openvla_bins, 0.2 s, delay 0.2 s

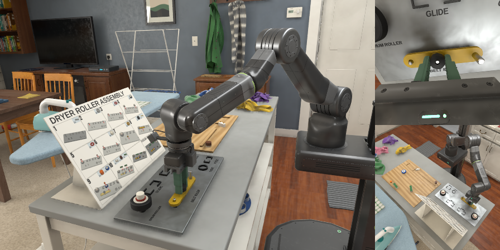R -18 181 830, 4 94 33, 38 -32 87, 28. Base. Camera 484, -4 -94 -33

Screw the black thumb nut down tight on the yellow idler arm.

128 128 127 129 147 136 0 128 128 128
